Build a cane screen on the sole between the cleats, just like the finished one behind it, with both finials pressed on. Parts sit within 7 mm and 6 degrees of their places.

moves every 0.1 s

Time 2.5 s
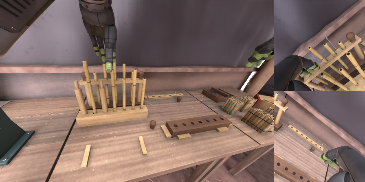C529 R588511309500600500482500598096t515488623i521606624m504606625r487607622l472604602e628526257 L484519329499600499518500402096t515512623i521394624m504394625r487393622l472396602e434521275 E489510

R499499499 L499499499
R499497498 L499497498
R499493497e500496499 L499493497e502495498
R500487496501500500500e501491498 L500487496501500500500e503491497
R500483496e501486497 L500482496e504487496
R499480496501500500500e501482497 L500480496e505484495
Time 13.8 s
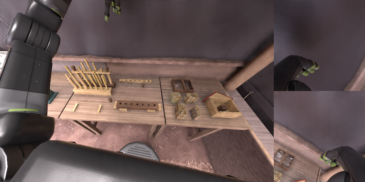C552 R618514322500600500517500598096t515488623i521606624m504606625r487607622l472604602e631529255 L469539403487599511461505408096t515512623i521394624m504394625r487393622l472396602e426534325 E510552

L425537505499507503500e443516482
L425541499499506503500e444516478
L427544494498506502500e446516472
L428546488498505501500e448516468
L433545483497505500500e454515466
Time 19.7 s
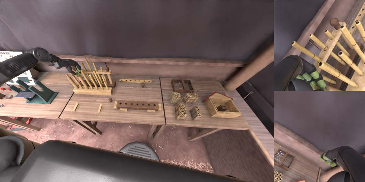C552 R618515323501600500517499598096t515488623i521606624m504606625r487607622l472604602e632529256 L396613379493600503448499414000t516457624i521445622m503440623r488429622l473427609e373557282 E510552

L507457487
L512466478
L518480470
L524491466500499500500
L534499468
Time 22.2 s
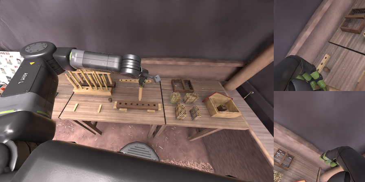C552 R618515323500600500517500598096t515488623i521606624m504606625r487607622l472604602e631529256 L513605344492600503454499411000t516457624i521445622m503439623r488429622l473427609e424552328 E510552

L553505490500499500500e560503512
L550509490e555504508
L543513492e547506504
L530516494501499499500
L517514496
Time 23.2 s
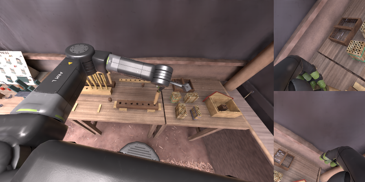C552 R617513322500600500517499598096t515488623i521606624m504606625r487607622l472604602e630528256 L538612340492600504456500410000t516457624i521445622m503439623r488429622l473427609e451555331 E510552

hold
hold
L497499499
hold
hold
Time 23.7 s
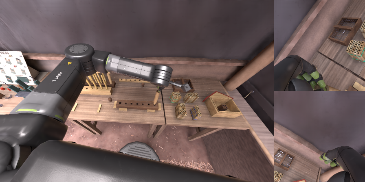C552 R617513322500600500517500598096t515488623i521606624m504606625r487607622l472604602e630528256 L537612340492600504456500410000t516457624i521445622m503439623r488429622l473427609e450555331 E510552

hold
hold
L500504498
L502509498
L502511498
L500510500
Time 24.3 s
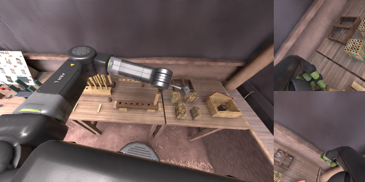C552 R617513323500600500517499598096t515488623i521606624m504606625r487607622l472604602e630528256 L538615339492600504456500410000t516457624i521445622m503439623r488429622l473427609e451557331 E510552

L499512500
L498515499499500500500
L499515499
L499513500
L499508500500500499500
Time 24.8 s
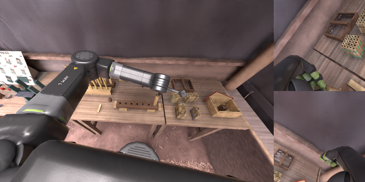C552 R617513322500600500517499598096t515488623i521606624m504606625r487607622l472604602e630528256 L538623340492600503456499410000t516457624i521445622m503439623r488429622l473427609e451562331 E510552

hold
L499500499
hold
hold
Lt497507500i499496500m500496499
Lt498506500m501496499
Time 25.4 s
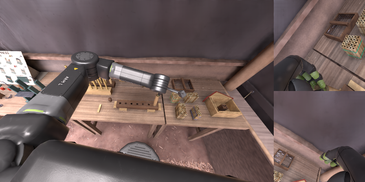C552 R617513323500600500517499598096t515488623i521606624m504606625r487607622l472604602e630528256 L538623340493600503456499410002t515458623i520445621m503437622r488429622l473427609e451562331 E510552

Lt499506500
Lt500509500i499496500m501496499
Lt498509500i500495500m500494501
Lt497510500i501493502m500492502
Lt497506500i501492502
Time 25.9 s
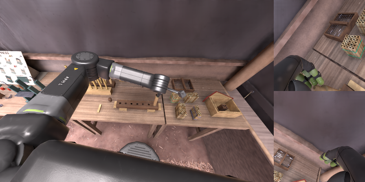C552 R617513322500600500517500598096t515488623i521606624m504606625r487607622l472604602e630528256 L538623340493600503456499410024t513471624i520436623m504429623r488429622l473427609e451563331 E510552

Li501492502m500497502
Li501492502m500498502
Li500495501
Li500497501
hold
hold
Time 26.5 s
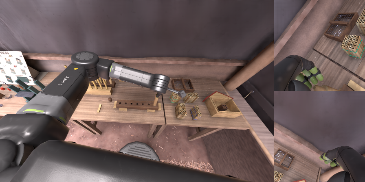C552 R617513322500600500517499598096t515488623i521606624m504606625r487607622l472604602e630528256 L538623340493600503456499410031t511473624i521427625m504426625r488429622l473427609e451562331 E510552

L499492501t504503501m500501500
L500484502t504498500i500501500
L499473502t503503501m500502500e500483501
L497469500t501500500i500500501m500501500e498479501
L491469500t501496499i500502500m500501500
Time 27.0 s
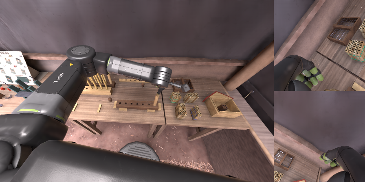C552 R617513322500600500517499598096t515488623i521606624m504606625r487607622l472604602e630528256 L538613340493600503456499410032t515474624i521427626m504428625r488429622l473427609e451557331 E510552

L484475502t500502500i500503500m500502500
L469482508
L456488512m500502500
L445491513e445495494
L440492513499500499500e440495487
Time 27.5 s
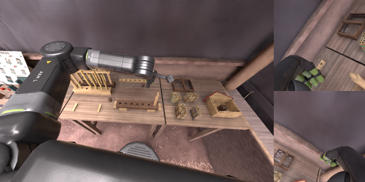C552 R617513323500600500517500598096t515488623i521606624m504606625r487607622l472604602e630528256 L519606345493600503456500410031t515476624i521430625m504430625r488429622l473427609e433553330 E510552

L440492513e441496483
L441492514e443497479
L442489513e444495474
L443490512e447497471
L441491512500500499500e449500466
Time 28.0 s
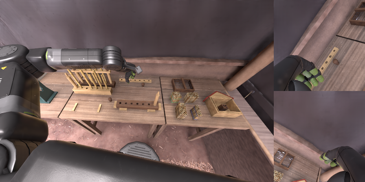C552 R618513323500600500517500598096t515488623i521606624m504606625r487607622l472604602e631528256 L490601352494600502456499410031t515476624i521430625m504430625r488429622l473427609e404551319 E510552

L440489513500500499500
L438493513
L440495513
L441495513
L443493512499499499500
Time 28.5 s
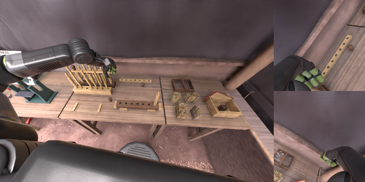C552 R618513323500600500517499598096t515488623i521606624m504606625r487607622l472604602e631528256 L464599359495600502456499410031t515476624i521430625m504430625r488429622l473427609e383552300 E510552

L445492512
L444493514
L443493514
L442492514500500500500
L442492513
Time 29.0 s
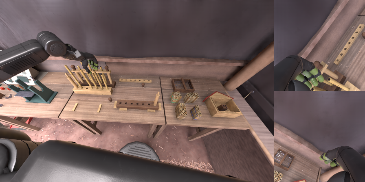C552 R618513323500600500517499598096t515488623i521606624m504606625r487607622l472604602e631528256 L433595366496600501456499410031t515476624i521430625m504430625r488429622l473427609e374553284 E510552

L440493514500500499500
L441492514
L442491514
L443490515500500500500e500497497
L443491516e502496503
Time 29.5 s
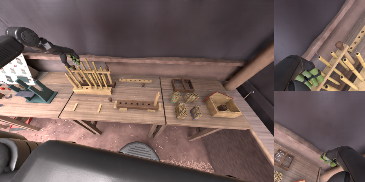C552 R618513323501600501517499598096t515488623i521606624m504606625r487607622l472604602e631529256 L403591374498600501456500410031t515476624i521430625m504430625r488429622l473427609e372554279 E510552

L444491516500500500500e504496507
L445493514e505498510
L453496509e504498510
L460501506500500500500e504499509
L471516505e504501508
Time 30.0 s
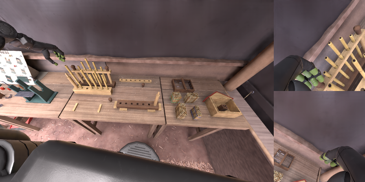C552 R618513323501600500517499598096t515488623i521606624m504606625r487607622l472604602e631528256 L379590379499600500456500410031t515476624i521430625m504430625r488429622l473427609e374553283 E510552

L478531506
L485545505
L490551502
L495548500
L498539498
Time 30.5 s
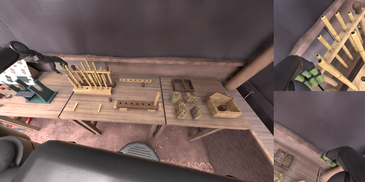C552 R618513323501600500517499598096t515488623i521606624m504606625r487607622l472604602e631528256 L373612381499600500456499410031t515476624i521430625m504430625r488429622l473427609e375557286 E510552

L500528497
L500519497
L501509498
L501503499
hold
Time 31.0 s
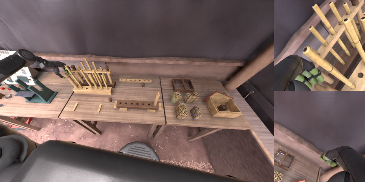C552 R618513323501600500517499598096t515488623i521606624m504606625r487607622l472604602e631528256 L373620380499600500456500410031t515476624i521430625m504430625r488429622l473427609e375559286 E510552

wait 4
L502498500
hold
L502498500
hold
hold
Lt500494501i501504501m499504501
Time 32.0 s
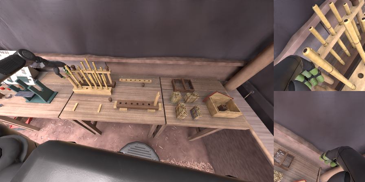C552 R618513323501600500517499598096t515488623i521606624m504606625r487607622l472604602e631528256 L373620380499600500456500410031t515476624i521430625m504430625r488429622l473427609e375559286 E510552

Lt501491500i501508498m500508497
Lt501490500i501508498m500508497
Lt501488499i500508498m501508497
Lt501488498i500507498m500507497
Lt502488497i499506498m500506497
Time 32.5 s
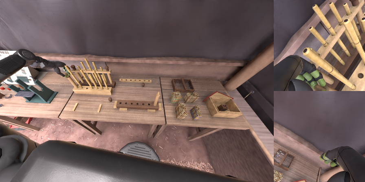C552 R618513323501600500517499598096t515488623i521606624m504606625r487607622l472604602e631528256 L373620380499600500456500410004t516461624i522442623m504441622r488429622l473427609e375559286 E510552

Lt502488497i499507498m500507497
Lt502485495i499506498m501506497
Lt500485495i500507498
L501498499t499485494
Lt497485494
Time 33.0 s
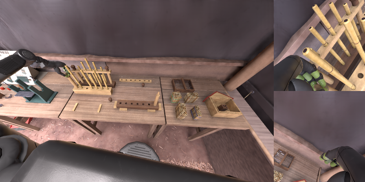C552 R618513323501600500517499598096t515488623i521606624m504606625r487607622l472604602e631528256 L373620380499600500456500410001t518458624i522443623m504442621r488429622l473427609e375559286 E510552

Lt497484494
Li499506498m500507497
L500494499
L500486500
L500472500
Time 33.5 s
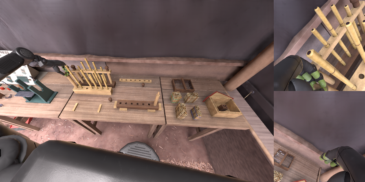C552 R618513323501600500517499598096t515488623i521606624m504606625r487607622l472604602e631528256 L373616381499600500456500410000t517456624i522444623m503440622r488429622l473427609e375559285 E510552

L501458498
L502449494
L503448488
L503458481
L504474476
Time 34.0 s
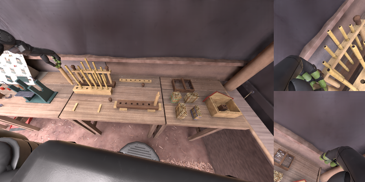C552 R618513323501600500517499598096t515488623i521606624m504606625r487607622l472604602e631528256 L374595375498600500456500410000t517456623i522444623m503440622r488429622l473427609e373554281 E510552

L510490475
L520499477
L533503479
L545505481
L553506482
